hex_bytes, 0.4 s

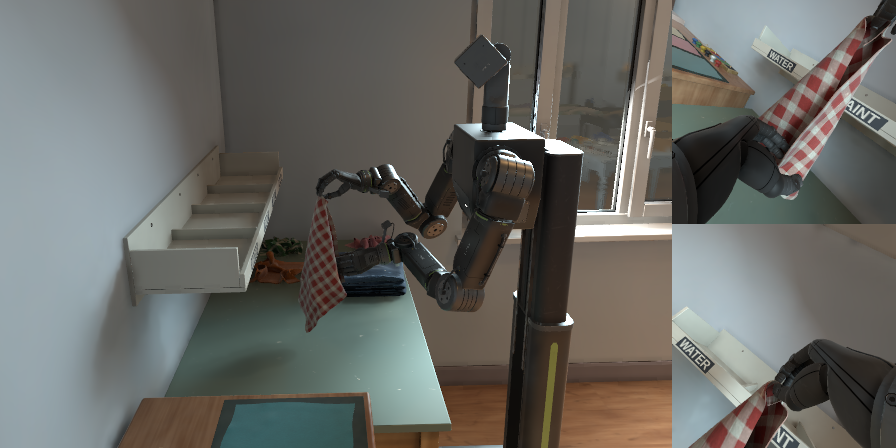R -47 432 1590, -77 57 -28, -54 -82 -20, 0, tips 14 36 102, 17 49 104, 3 48 104, -10 45 102, -23 46 92. L -6 631 1617, -82 26 51, 53 0 85, 30, tips 13 -18 104, 18 -60 105, 4 -60 105, -10 -61 102, -23 -62 92. Base. Camera 867, -1 31 95, 100 2 0

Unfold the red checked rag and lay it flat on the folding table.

800800800800800800FFF80080080080080080080080080080080080080080080072778C864800800800BB28017DE8008008118008008128008008318007FF848800800800800
